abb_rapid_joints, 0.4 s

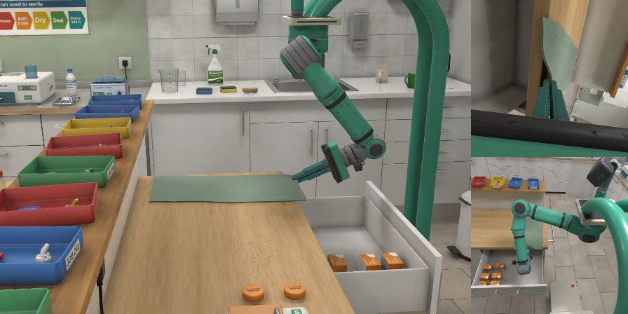R joints -71 104 -139 120 -93 107 98, 173 406 910, 92 -1 -40, 40 0 92, 3. Camera 502 2066 1507, -7 -95 -29, -100 8 -1
MoveAbsJ [-71.4,103.9,-138.9,119.7,-92.5,107.0,97.6], vmax, fine, tool0;
g_MoveTo 3.1;

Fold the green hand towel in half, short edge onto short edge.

MoveAbsJ [-53.5,114.5,-128.0,129.5,-95.6,90.7,87.3], vmax, fine, tool0;
g_MoveTo 3.5;
